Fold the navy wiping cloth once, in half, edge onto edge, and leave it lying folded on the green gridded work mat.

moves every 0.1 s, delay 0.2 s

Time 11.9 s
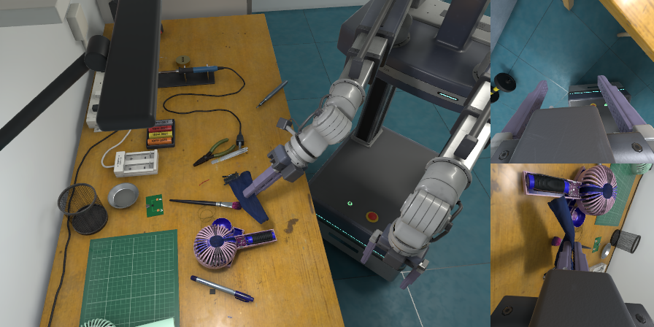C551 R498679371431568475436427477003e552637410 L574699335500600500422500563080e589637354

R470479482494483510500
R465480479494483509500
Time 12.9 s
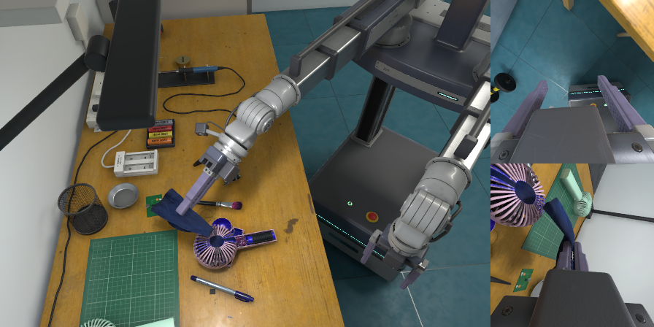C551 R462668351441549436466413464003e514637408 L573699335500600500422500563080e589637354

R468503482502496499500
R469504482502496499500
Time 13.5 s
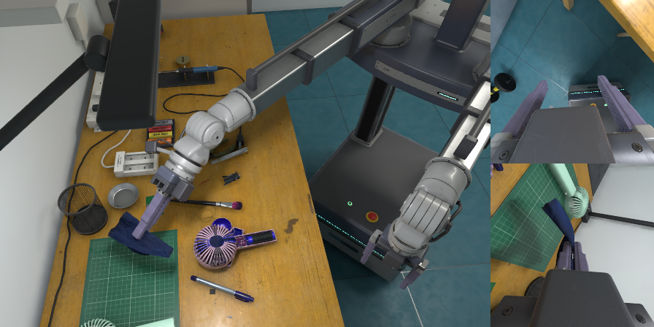C551 R444670340447553434467415459003e495637399 L573699335500600500422500563080e589637354

R483503491
R491501495
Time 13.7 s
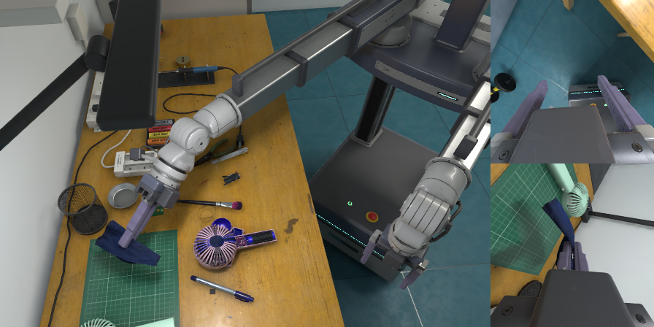C551 R437672335449555435466417456003e486637393 L573699335500600500422500563080e589637354

hold
hold
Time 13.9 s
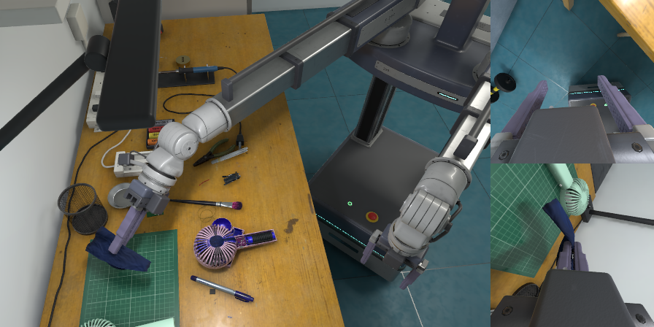C551 R434672333449557435465418456003e483637391 L573699335500600500422500563080e589637354

hold
hold
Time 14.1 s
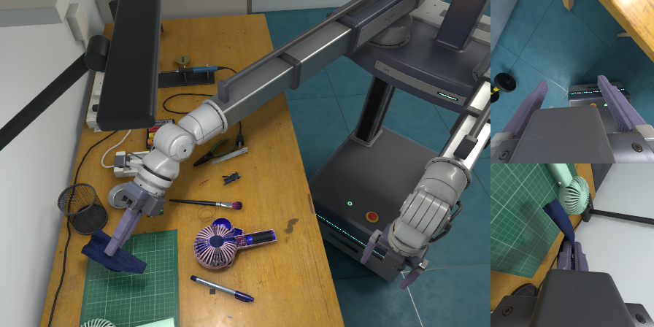C551 R433672333449557435465418455003e483637391 L573699335500600500422500563080e589637354

hold
R501501500 L501501501
R501508500e500509500 L501508501e500509500
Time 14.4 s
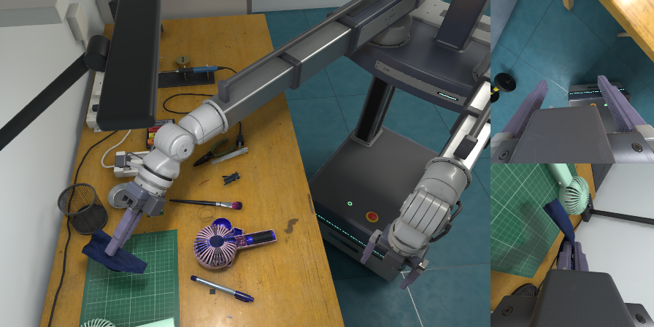C551 R433672333449557435465418455003e483637391 L573699335500600500422500563080e589637354

R501516501e500517500 L500516500e500517500
R500521501e499522500 L500521500e500522499
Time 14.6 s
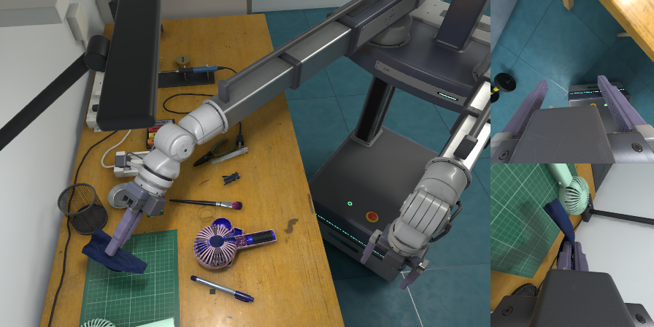C551 R434673333449557435465418455003e483638391 L574700335500600500422500563080e589638354

R500519501e499520500 L500519500e500520500
R500512500e499513500 L501512501e500513500
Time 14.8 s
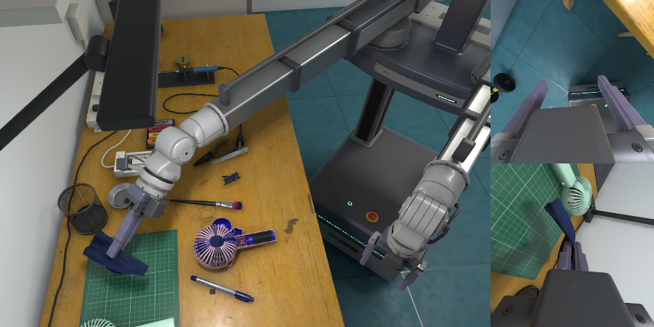C551 R434677333449557435465418455003e483642391 L573704335500600500422500563080e589642354

hold
hold
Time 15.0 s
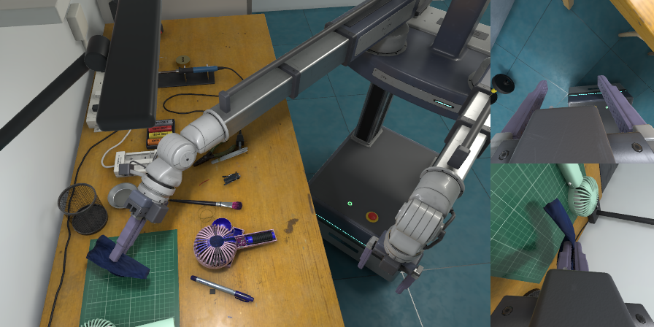C551 R434681333449557435465418455003e483646391 L573708335500600500422500563080e589646354

L500498500
hold
